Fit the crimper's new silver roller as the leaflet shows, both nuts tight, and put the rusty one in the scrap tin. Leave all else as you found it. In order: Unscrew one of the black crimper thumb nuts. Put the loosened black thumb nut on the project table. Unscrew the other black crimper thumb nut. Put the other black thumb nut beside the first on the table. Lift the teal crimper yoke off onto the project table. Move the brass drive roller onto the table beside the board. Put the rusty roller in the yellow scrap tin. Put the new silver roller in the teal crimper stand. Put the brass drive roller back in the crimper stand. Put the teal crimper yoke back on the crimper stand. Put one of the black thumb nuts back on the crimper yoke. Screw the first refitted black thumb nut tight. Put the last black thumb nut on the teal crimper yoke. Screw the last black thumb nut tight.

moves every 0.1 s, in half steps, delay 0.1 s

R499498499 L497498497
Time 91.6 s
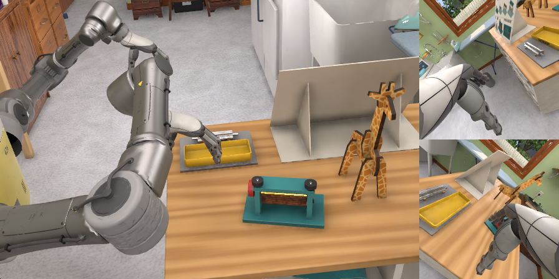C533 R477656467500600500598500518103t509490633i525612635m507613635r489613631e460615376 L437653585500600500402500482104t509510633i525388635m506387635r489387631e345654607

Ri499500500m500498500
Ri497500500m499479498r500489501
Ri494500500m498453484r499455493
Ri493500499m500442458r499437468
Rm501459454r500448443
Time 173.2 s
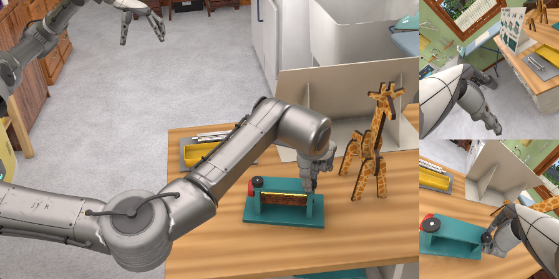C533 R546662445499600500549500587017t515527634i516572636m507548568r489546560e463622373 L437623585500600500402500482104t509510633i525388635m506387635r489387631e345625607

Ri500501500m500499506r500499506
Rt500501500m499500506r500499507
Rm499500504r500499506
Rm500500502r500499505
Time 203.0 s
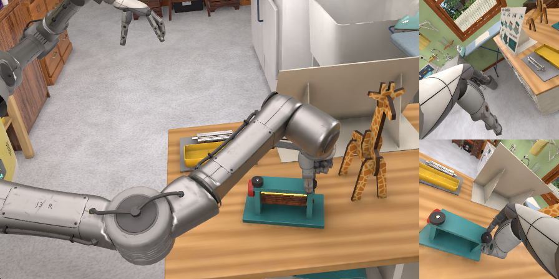C533 R546662445499600500545500589017t515527634i517575636m507547580r489543571e463625374 L437623585500600500402499482104t509510633i525388635m506387635r489387631e345625607

R497498497500562500500
R497500500500562500500
R499500499500564500500
R499500499500564500500
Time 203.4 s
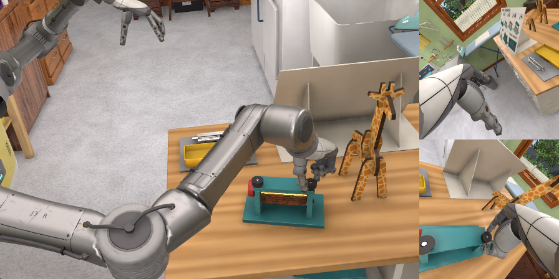C533 R546662445499600501580501560017t515527634i517575636m507547580r489543571e462628370 L437623585500600500402500482104t509510633i525388635m506387635r489387631e345625607

R500498500499562499500
R500498500499556499500
R497498500500536500500
hold
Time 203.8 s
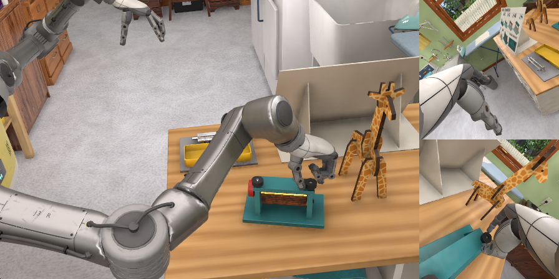C533 R546662445499600501598500522017t515527634i517575636m507547580r489543571e462629374 L437623585500600500402500482104t509510633i525388635m506387635r489387631e345625607

hold
hold
hold
hold
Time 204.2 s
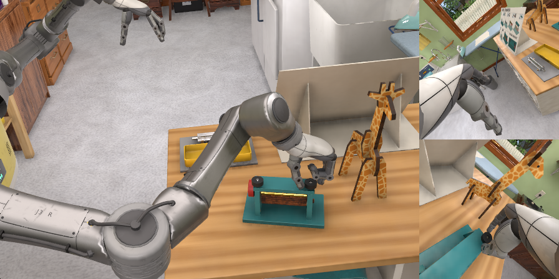C533 R546662445499600501598501519017t515527634i517575636m507547580r489543571e462629374 L437623585500600500402500482104t509510633i525388635m506387635r489387631e345625607

R499498496
R499498496
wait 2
Rt500501501i499497500
Rt501504501i500494500
Rt501505500
